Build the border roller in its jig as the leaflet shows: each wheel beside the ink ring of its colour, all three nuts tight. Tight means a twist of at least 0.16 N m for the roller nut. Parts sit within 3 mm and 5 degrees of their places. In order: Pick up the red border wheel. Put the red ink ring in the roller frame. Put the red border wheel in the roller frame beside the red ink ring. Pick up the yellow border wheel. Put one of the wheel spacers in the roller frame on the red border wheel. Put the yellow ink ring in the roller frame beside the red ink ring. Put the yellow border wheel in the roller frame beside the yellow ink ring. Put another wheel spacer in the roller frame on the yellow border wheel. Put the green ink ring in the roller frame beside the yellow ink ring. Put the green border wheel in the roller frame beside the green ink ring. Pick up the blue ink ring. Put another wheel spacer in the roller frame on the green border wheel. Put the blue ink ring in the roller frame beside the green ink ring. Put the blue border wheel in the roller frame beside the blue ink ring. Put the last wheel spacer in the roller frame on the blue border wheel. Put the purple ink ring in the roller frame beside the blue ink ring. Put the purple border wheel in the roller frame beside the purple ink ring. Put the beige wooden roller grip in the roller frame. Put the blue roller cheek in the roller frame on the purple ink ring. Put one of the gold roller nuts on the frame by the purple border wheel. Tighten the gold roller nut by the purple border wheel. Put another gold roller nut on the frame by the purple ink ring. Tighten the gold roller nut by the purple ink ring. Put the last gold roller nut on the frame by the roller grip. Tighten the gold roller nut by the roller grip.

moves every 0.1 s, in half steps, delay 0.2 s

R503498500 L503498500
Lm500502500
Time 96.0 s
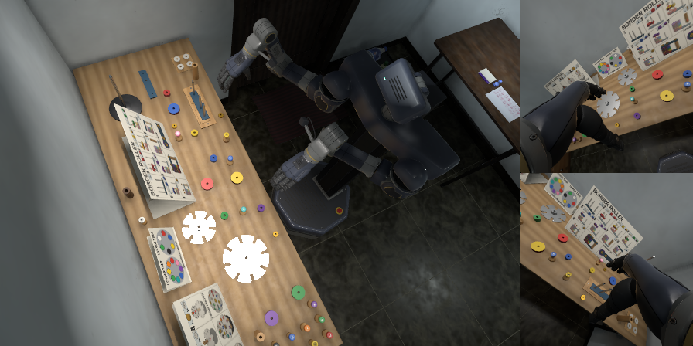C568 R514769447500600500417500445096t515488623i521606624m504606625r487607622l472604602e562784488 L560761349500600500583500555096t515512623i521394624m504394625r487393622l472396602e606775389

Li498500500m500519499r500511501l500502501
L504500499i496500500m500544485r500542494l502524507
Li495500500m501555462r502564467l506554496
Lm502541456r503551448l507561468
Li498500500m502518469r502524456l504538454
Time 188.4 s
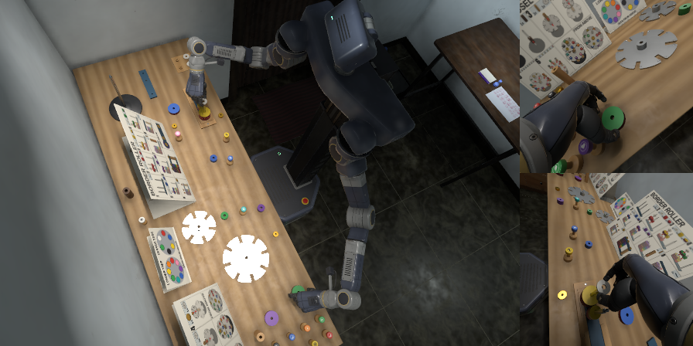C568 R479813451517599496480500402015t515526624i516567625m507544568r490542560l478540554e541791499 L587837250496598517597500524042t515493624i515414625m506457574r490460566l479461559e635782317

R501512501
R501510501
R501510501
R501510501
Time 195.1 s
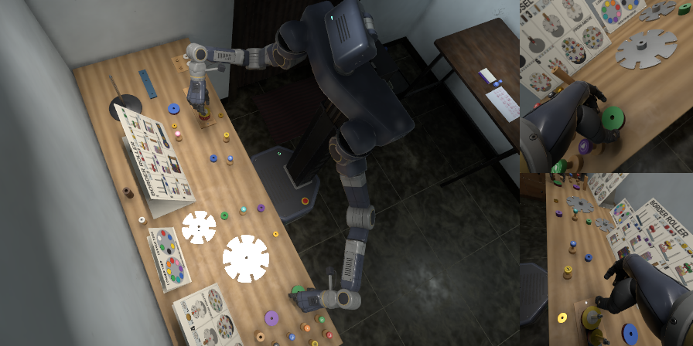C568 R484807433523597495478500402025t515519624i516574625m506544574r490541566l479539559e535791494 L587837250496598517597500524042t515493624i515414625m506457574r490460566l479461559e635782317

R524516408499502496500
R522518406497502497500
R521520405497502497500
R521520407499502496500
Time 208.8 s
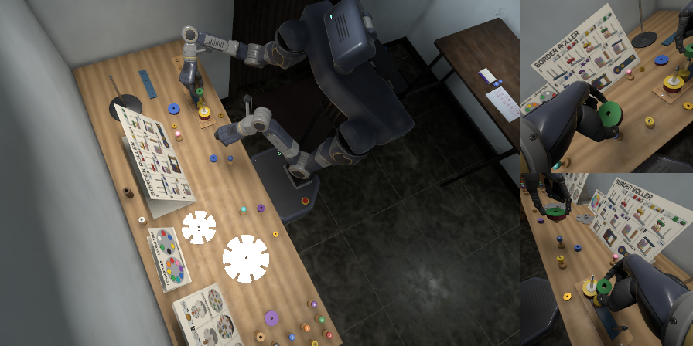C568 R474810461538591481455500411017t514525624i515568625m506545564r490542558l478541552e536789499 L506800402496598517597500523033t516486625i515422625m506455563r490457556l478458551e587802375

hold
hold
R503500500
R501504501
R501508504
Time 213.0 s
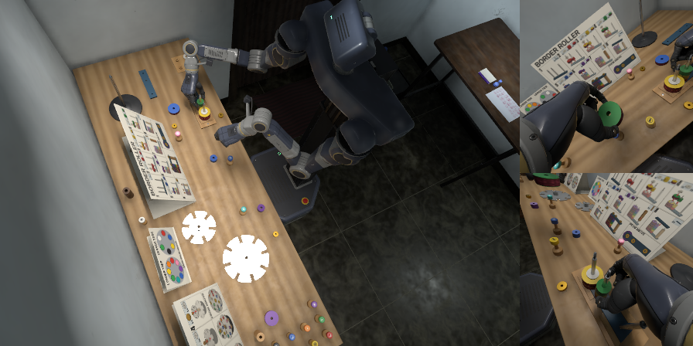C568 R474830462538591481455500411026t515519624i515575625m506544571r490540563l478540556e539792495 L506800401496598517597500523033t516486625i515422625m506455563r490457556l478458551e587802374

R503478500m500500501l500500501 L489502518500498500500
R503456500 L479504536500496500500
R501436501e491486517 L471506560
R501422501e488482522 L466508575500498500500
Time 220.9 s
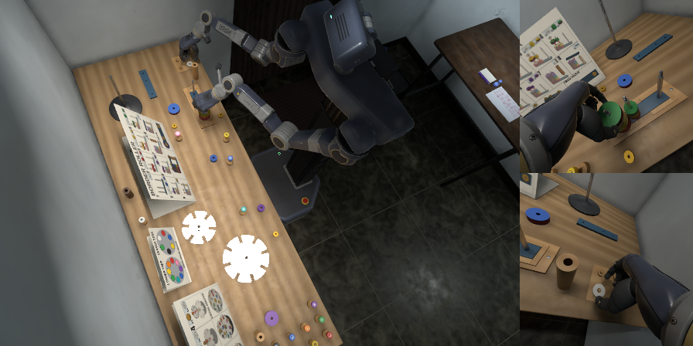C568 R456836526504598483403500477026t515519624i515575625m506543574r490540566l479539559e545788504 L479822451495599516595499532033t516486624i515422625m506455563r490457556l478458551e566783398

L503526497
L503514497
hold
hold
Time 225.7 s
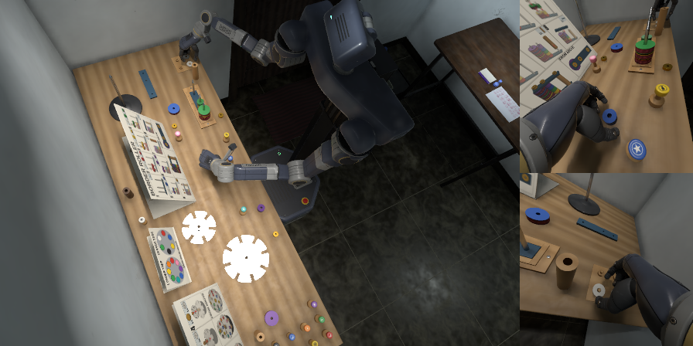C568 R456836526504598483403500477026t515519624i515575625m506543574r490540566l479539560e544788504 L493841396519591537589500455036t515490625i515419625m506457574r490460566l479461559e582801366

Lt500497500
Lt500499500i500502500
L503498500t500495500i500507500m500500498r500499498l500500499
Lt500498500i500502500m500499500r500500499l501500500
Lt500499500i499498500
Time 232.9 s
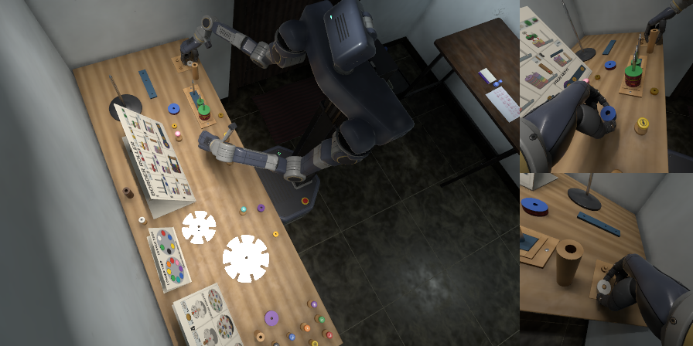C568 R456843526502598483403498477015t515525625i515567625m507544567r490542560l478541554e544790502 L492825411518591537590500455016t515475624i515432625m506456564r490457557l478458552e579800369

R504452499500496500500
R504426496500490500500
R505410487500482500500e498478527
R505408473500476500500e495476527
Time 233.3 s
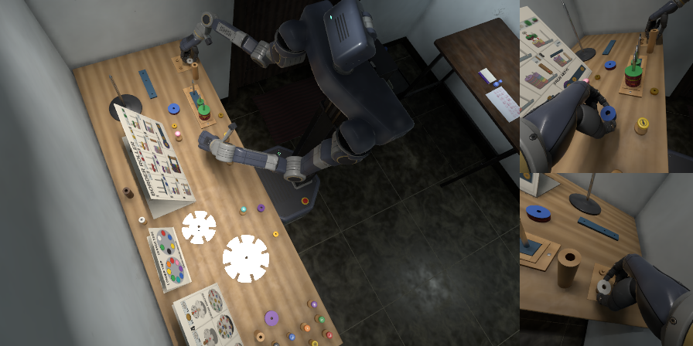C568 R457834526503598483404498473015t515525625i515567625m507543568r490542560l478541554e545788504 L491825411518591537590500455016t515475624i515432625m506456564r490457557l478458552e579800369

R510416455499472499500e492482518
R515434437499470499500e494492508 Lt502493499
R519452423500468500500t501505499i501496500e497500497
R523466410500466500500t501506499i501495500m500501499r500500499e499508490
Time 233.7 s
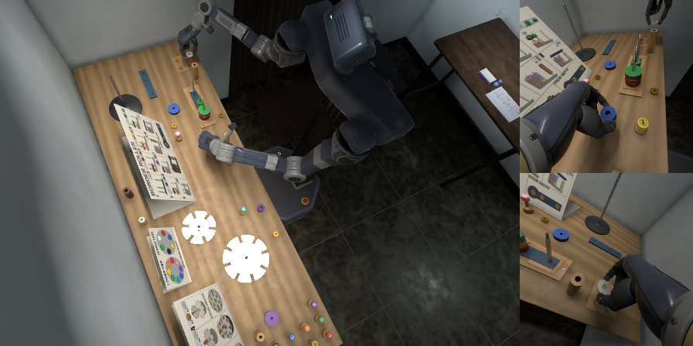C568 R459816516506599484411498454015t515525625i515567625m507543568r490542560l478541554e544785507 L492825411518591537589500455016t515475624i515432625m506456564r490457557l478458552e579800369

R525474403499466499500i501494499e499510487
R527478402499466499500t500507499i500493499m500501498r500500498l500500499e495512486
R527480402499466499500e493510487
R529482405499466499500
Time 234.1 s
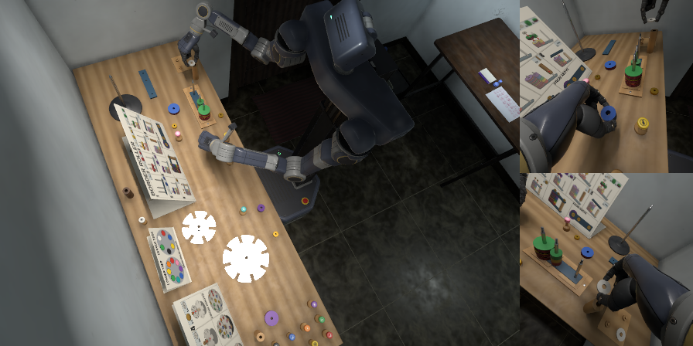C568 R464810496510599487426499433015t515526625i516567625m507544567r490542559l478541554e544788504 L492825410518591537590500455015t516475624i515432625m506456564r490457557l478458552e579800369

R532482408500468500500
R533484407500468500500
R532486405499466499500t501506499
R532492408499466499500t501505499i501495499e483502488
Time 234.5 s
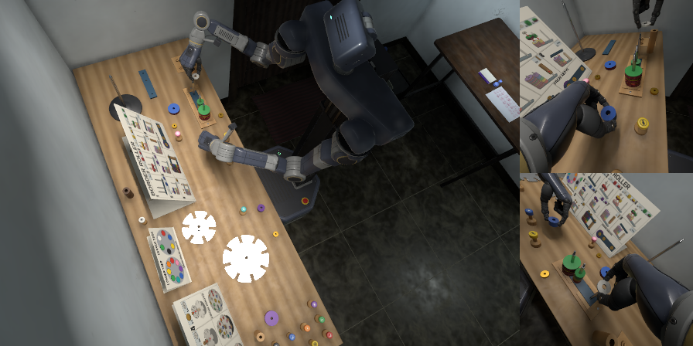C568 R470806475514599490446499416015t514526625i515567626m507544566r490542559l478541553e543790501 L492825411518591537590500455015t516475624i515432625m506456564r490457557l478458552e579800369

R533500415500466500500t501504499m500500501r500500501e485502489
R530508426500466500500l501500501e485504487
R525518442500470500500m500499502e488504487 Lt500494499
R514528465500480500500r500500501
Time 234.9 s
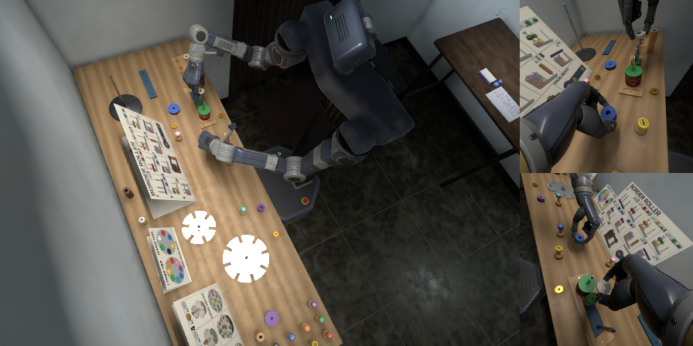C568 R476806458516599494467500406015t515526625i515567626m507544566r490542559l478541553e541791499 L491825410518591537590500455015t516475624i515432625m506456564r490457557l478458552e579800369

R505532485500490500500
R503520494500496500500
hold
hold
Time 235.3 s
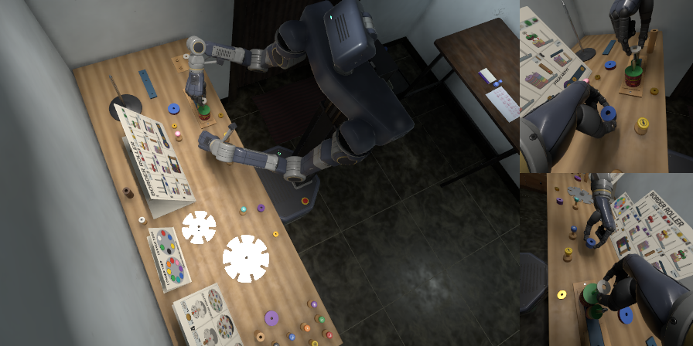C568 R479812451517598497480500402015t515526625i515567626m507543567r490541560l479541554e540792496 L491825411518591537590500455016t515475624i515432625m506456564r490457557l478458552e579800369

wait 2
R503500500
R506502500
R507504499499500499500
R506506497
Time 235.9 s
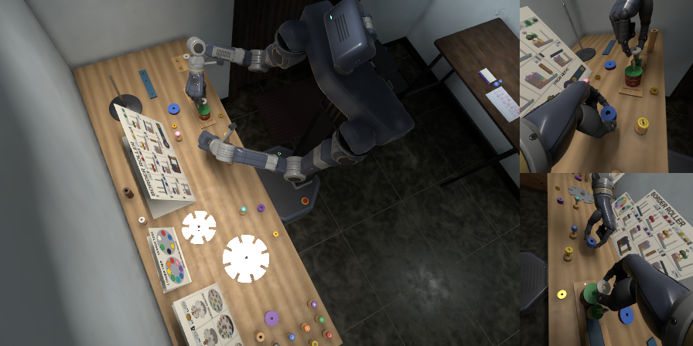C568 R479813452517599497480500402015t515526625i515567626m507543567r490541560l479541554e540793495 L491825411518591537590500455016t515475624i515432625m506456564r490457557l478458552e579800369

R504510499
R503510500
R503508500
R503508500
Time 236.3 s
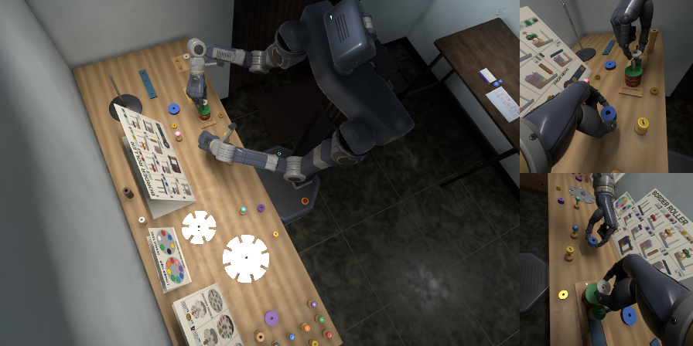C568 R479815451518598496480500402015t515526625i515567626m507543567r490541560l479541554e541793495 L492825411518591537590500455016t515475624i515432625m506456564r490457557l478458552e579800369

R503510500
R503510497
R503506497
R503502497
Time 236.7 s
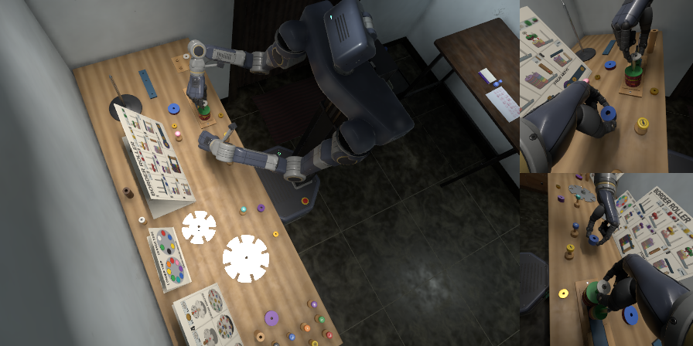C568 R479817451518598496480500402015t515526625i515567626m507543567r490541560l479541554e542794494 L491825411518591537590500455016t515475624i515432625m506456564r490457557l478458552e579800369

R504500499
R506500500
hold
R501500501
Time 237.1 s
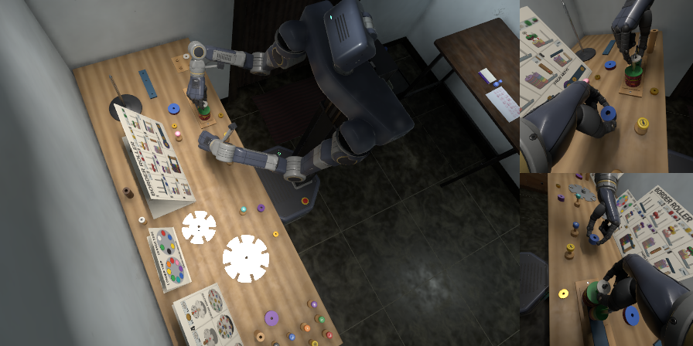C568 R480818451518598496480500402015t515526625i515567626m507543567r490541560l479541554e542794494 L491825411518591537590500455016t515475624i515432625m506456564r490457557l478458552e579800369

R500500500
R499500499
R500500497
R502500496
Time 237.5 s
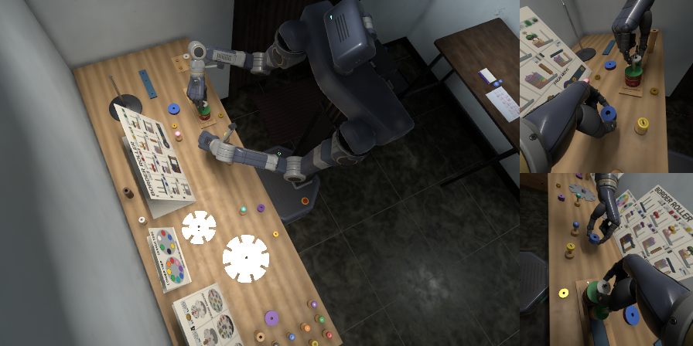C568 R479818451518598496480500402015t515526625i515567626m507543567r490541560l479541554e542794494 L491825411518591537590500455016t515475624i515432625m506456564r490457557l478458552e579800369

R503500494
R504500496
R507500499
hold
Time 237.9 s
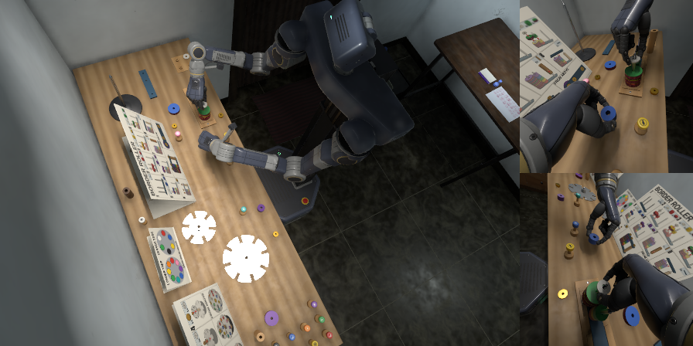C568 R479819451518598496480500402015t515526625i515567626m507543567r490541560l479541554e542794493 L491825411518591537590500455016t515475624i515432625m506456564r490457557l478458552e579800369

R504500502
hold
R503500503
R501502501
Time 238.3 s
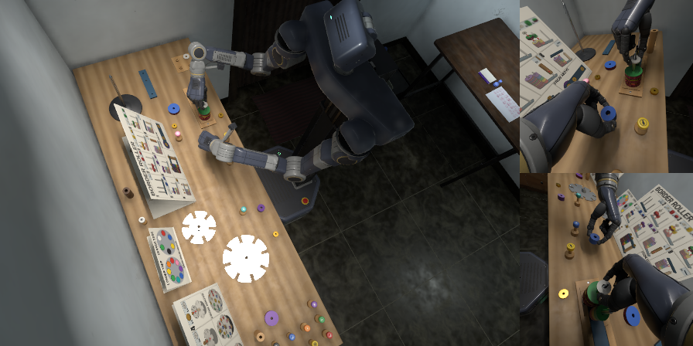C568 R480819451518598496480500402015t514526624i515567626m507543567r490541560l479541554e543795493 L491825410518591537590500455016t515475624i515432625m506456564r490457557l478458552e579800369

hold
hold
R504500499
hold
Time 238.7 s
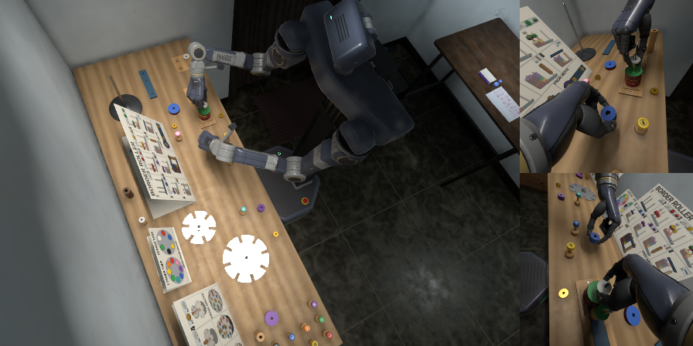C568 R479819451518598496480500402014t515526624i515567626m507543567r490541560l479541554e543795493 L492825410518591537590500455016t515475624i515432625m506456564r490457557l478458552e579800369

hold
hold
R503516500
R503532500
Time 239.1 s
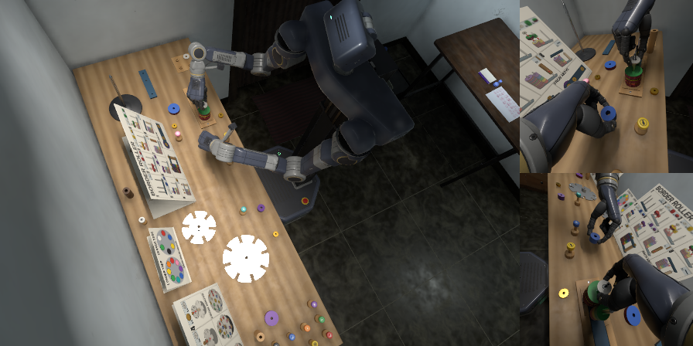C568 R480820451518598496480500402014t515526624i515567626m507543567r490541560l479541554e543795493 L491825411518591537590500455016t515475624i515432625m506456564r490457557l478458552e579800369

R503534500
R504526499
R504514499
hold
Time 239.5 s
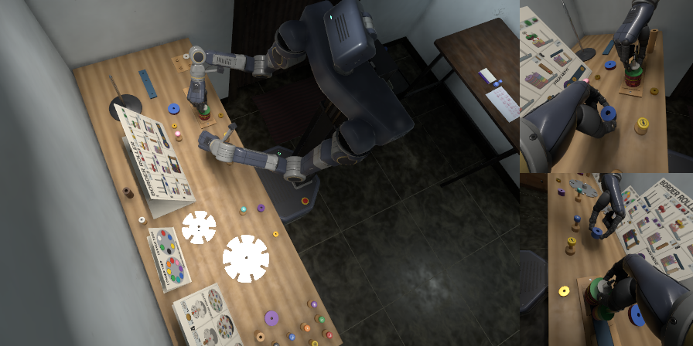C568 R480826451518598496480500402014t515526624i515567626m507543567r490541560l479541554e545796491 L491825411518591537590500455016t515475624i515432625m506456564r490457557l478458552e579800369

Lt499493498i500507498
Lt500493499i500505499
Rt500503500i500495499 Ll501500500
Rt500501500i500499500l500500501
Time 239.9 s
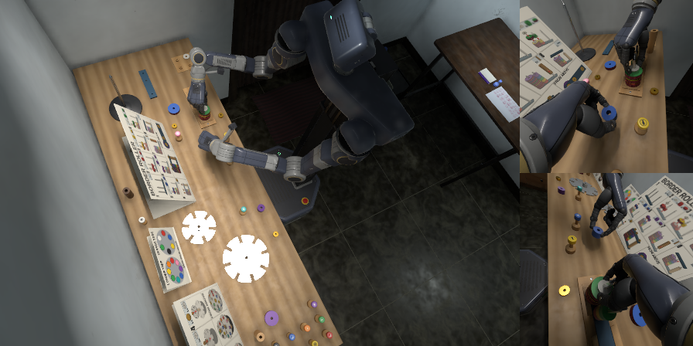C568 R480827451518598496480500402014t514526624i516567626m507543567r491541560l478541554e545797491 L491825411518591537590500455013t515473624i516434625m507456565r490457557l477458552e579800369

Rt500499500i500501500l499500500 Lt501493498i501506498
Rt500498500i500502500l499500500 Lt501493498i501507498l501500500
Rt500496500i500503500 Li500508498
Rt500495500i500505500l501500500
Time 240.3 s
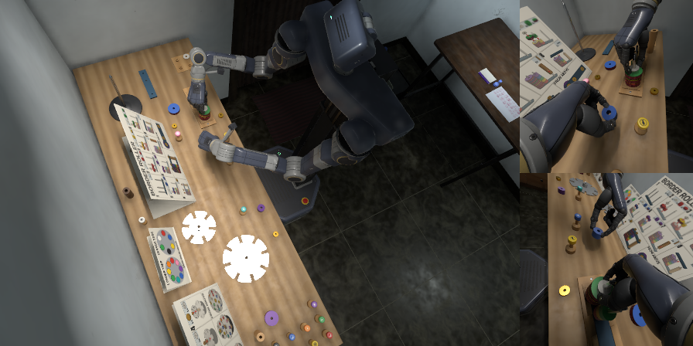C568 R480827451518598496480500402016t514525625i516569626m507544568r490541560l477541555e545797491 L492825411518591537590500455011t515472624i516435625m507456565r490457557l477459552e579800369

Rt501495500i500505500m500500503r500499503l501499502
Rm500500505r500499504l501499503
Ri499502500m500500505r500499504l501499504
Rr500500503
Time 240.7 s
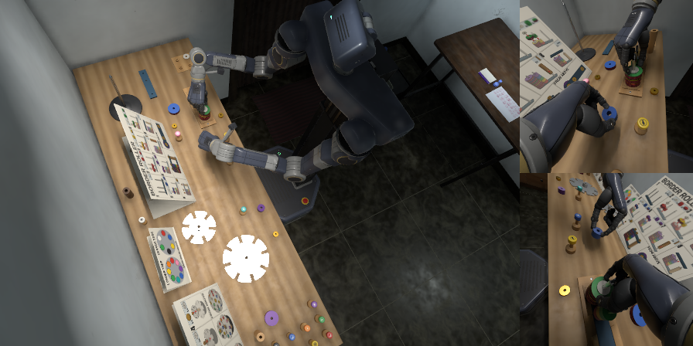C568 R480827451518598496480500402024t514520625i516574626m507543570r490540563l478540556e545797491 L492825411518591537590500455010t515471624i515435625m507456564r490457557l478459552e579800369

Rm500500502
R501498499
Rl500500501
hold
R503496500
R503482500
R503464497
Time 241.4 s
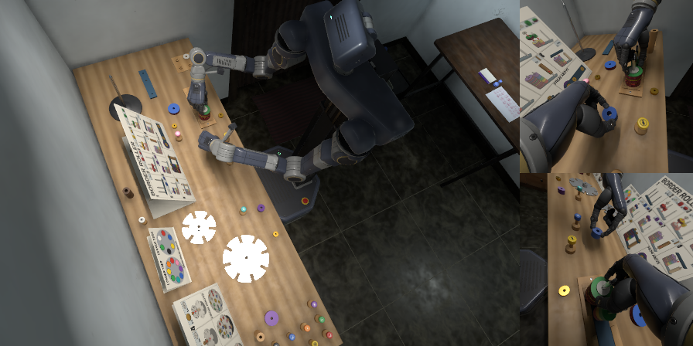C568 R480827451518598496480500402025t515519625i515575626m507543574r490540566l478539560e545797491 L491825411518591537590500455013t515473624i515433625m507456564r490457557l478459552e579800369

R503450497e484486518
R501444499e479482522
R496442498500504500500e477482519
R490444498499508496500
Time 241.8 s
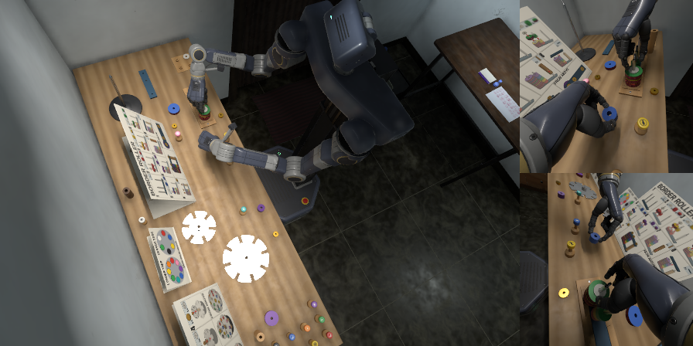C568 R480819451517598496480500402025t515519625i515575626m507543574r490540566l478539560e542794494 L491825411518591537590500455014t515474624i515432625m507456564r490457557l478459552e579800369

R475456499498516491500
R455474501496526490500
R439498507495530488500
R427520513495530488500
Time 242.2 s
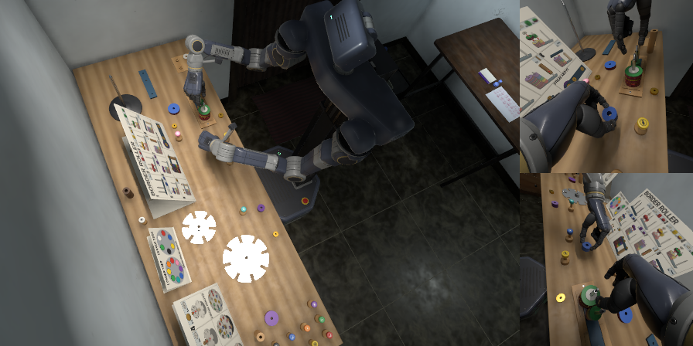C568 R476809451520598494473500404025t515519625i515575626m507543574r490540566l478539560e537791496 L492825411518591537590500455015t515474624i515432625m507456564r490457557l478459552e579800369

R421534518495530488500
R421544521495532488500
R424554524495532491500
R430560524493530493500
